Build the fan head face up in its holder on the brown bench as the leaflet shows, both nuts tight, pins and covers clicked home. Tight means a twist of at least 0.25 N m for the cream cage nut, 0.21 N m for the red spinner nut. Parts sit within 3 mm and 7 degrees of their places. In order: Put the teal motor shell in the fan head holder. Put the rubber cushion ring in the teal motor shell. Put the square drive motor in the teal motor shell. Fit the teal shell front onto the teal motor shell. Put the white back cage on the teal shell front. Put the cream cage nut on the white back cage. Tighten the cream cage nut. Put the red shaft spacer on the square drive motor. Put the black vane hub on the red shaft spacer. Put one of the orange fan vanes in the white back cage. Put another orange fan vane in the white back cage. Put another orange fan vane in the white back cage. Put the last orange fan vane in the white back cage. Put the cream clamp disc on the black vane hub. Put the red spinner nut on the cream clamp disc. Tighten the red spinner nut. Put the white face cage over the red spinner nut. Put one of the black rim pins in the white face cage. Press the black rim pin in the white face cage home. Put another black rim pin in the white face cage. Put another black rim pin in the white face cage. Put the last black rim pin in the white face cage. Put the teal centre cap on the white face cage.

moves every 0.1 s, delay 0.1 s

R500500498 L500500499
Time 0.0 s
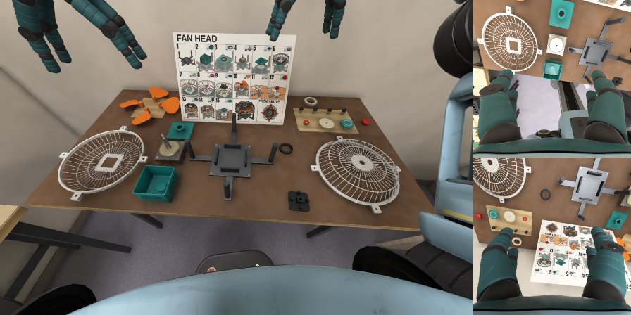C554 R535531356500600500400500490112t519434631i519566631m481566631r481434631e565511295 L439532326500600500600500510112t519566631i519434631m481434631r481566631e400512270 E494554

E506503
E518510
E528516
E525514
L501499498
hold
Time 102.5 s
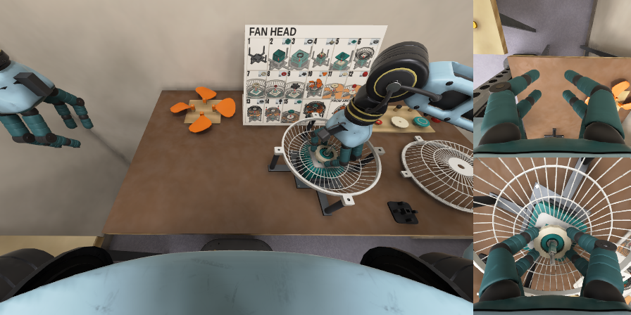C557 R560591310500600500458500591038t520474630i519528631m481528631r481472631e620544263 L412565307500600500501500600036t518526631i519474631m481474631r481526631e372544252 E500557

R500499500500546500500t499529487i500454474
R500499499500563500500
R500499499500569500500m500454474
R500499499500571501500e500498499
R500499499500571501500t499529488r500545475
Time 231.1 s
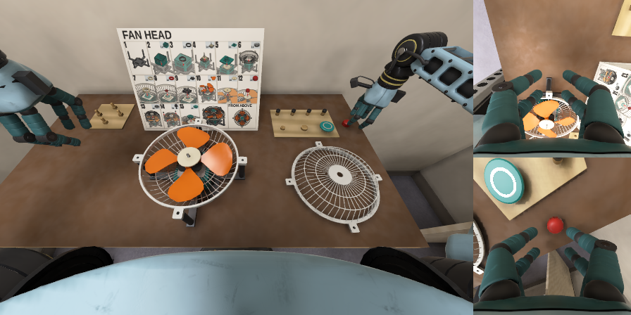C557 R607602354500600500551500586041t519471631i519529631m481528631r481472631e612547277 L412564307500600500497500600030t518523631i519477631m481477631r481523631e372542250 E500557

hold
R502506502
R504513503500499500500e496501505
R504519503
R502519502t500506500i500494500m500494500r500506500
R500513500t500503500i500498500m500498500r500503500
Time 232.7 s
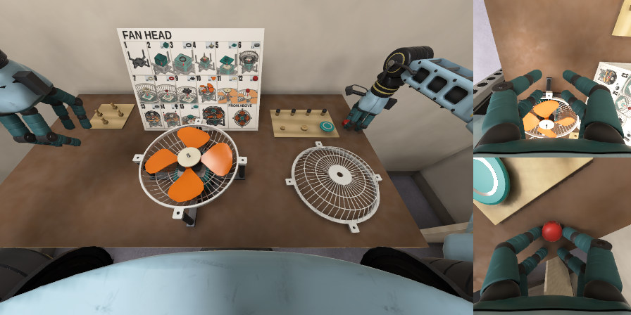C557 R609609355500600500551500586028t519478631i519522631m481515631r481486631e611549279 L412564307500600500497500600030t518523631i519477631m481477631r481523631e372542250 E500557

R500497499m500496500r500505500
R500492499m500496500r500505500
R500485499m500496500r500505500
R500478499m500496500r500505500
R500475499m500496500r500504500
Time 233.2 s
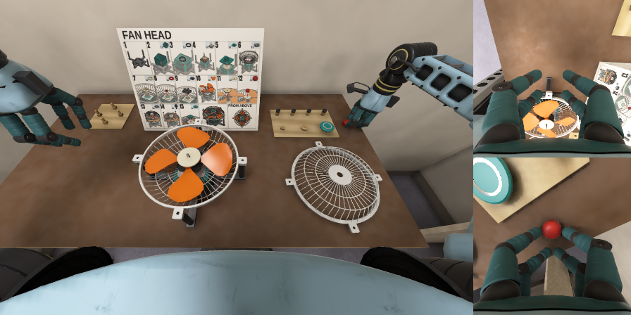C557 R608607355500600500551500586029t519478631i519522631m481510631r481493631e611548278 L412564307500600500497500600030t518523631i519477631m481477631r481523631e372542250 E500557

R499481499m500496500
Rt500503499i500497499m500497499r500503498
Rt500506499i500491498m500493497r500509496
R500499499t500505500i500495500m500496500r500502500
Rt500504501i500497501r500501500
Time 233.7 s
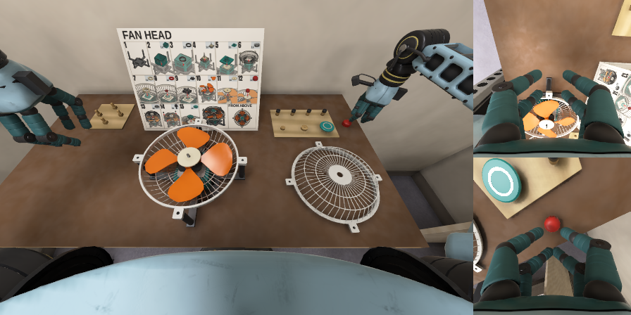C557 R608601355500600500551500586024t519480631i519520630m481507631r481495631e611546278 L412564307500600500497500600030t518523631i519477631m481477631r481523631e372542250 E500557

Rt500504501i500497501
Rt500505500i500496500m500497499r500502499
Rt500506500i500495500
Rt500506500i500495500
R500499499t500493500i500506500m500513499r500487499
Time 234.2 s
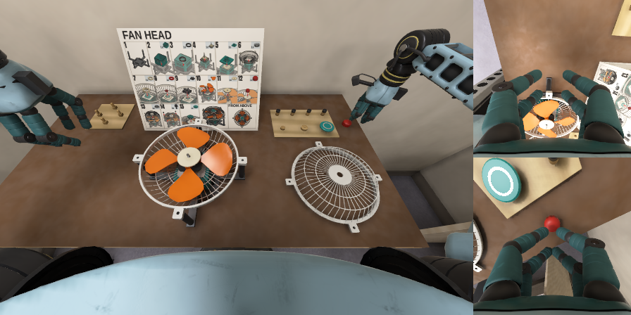C557 R608601355500600500551500586010t519487631i519514631m481507632r481493632e611546278 L412564307500600500497500600030t518523631i519477631m481477631r481523631e372542250 E500557

R499496498t500482500i500517500m500522499r500478499
R499496497m500521499
R499501497
R499506497i500505500
hold
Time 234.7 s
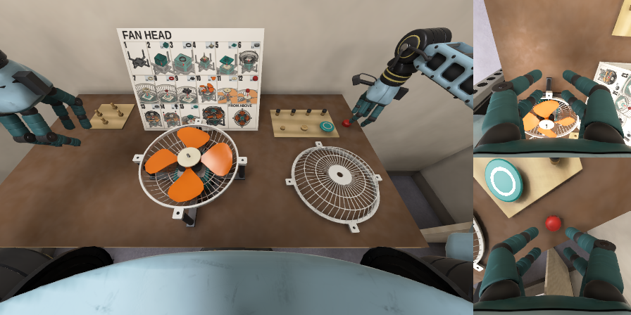C557 R608601355500600500551500586040t519472631i519528631m481527631r481473631e611546278 L412564307500600500497500600030t518523631i519477631m481477631r481523631e372542250 E500557

hold
hold
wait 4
R501507500500501500500
R502515501
R502520501
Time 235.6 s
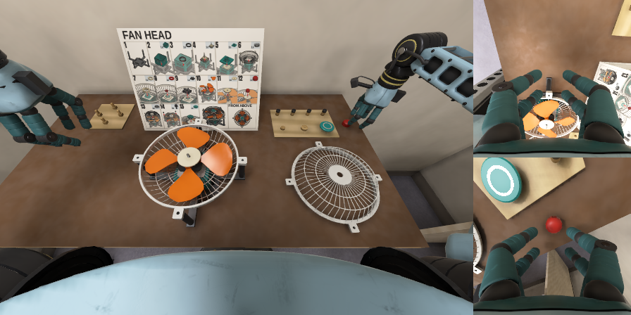C557 R608602355500600500551500586041t519471631i519529631m481529631r481471631e612546278 L412564307500600500497500600030t518523631i519477631m481477631r481523631e372542250 E500557

R502519501t500507500i500494500m500494500r500506500
R501513499t500505500i500496500m500496500r500504500
R500507499t500505499i500493499m500493499r500507499
R500503498t500505500i500495500m500496500r500505500
R500502499t500505500i500495500m500496500r500505500
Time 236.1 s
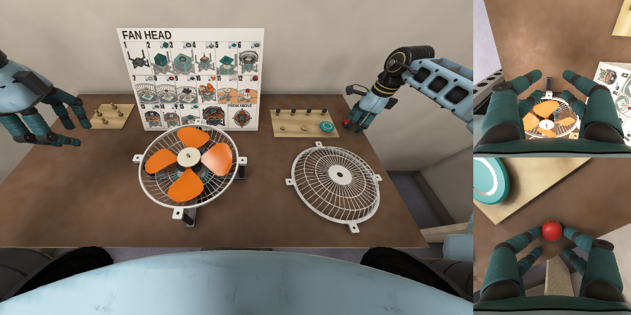C557 R609609355500600500551500586032t519477631i519525631m481525631r481475631e611549278 L412564307500600500497500600030t518523631i519477631m481477631r481523631e372542250 E500557

Rt500505500i500496500m500496500r500504500
Rt499500500i500501500m500496500r500505500
Rm500496500r500505500
Rm500496500r500505500
Rm500496500r500505500
